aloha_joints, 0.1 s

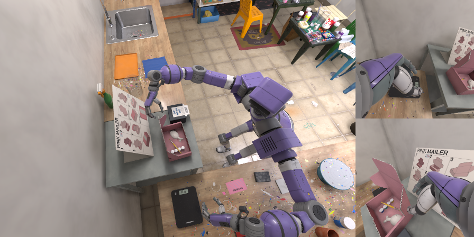R joints 125 37 -69 48 119 -79 0, 651 -175 190, -29 58 -76, 90 44 0, 43, tips 15 18 124, 21 75 125, 4 76 125, -12 76 122. L joints -26 91 72 98 116 -59 35, 506 360 155, 5 -70 -71, -97 -19 12, 43, tips 15 -18 124, 21 -76 125, 4 -76 125, -13 -76 122. Torso joints 361. Base. Camera 633 324 1065, -9 -44 -89, -97 25 -3
[-0.462, 1.591, 1.259, 1.711, 2.022, -1.034, 0.604, 0.45, 0.015, -0.018, 0.124, 0.021, -0.076, 0.125, 0.004, -0.076, 0.125, -0.013, -0.076, 0.122, 2.179, 0.644, -1.197, 0.833, 2.076, -1.376, 0.002, 0.45, 0.015, 0.018, 0.124, 0.021, 0.075, 0.125, 0.004, 0.076, 0.125, -0.012, 0.076, 0.122, 0.361, 0.000, 0.000, 0.000]

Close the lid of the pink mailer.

[-0.952, 1.682, 1.736, 1.641, 2.132, -1.062, 0.440, 0.44, 0.015, -0.018, 0.124, 0.021, -0.076, 0.125, 0.004, -0.076, 0.125, -0.013, -0.076, 0.122, 2.177, 0.642, -1.189, 0.829, 2.071, -1.379, 0.001, 0.45, 0.015, 0.018, 0.124, 0.021, 0.075, 0.125, 0.004, 0.076, 0.125, -0.012, 0.076, 0.122, 0.361, 0.000, 0.000, 0.000]
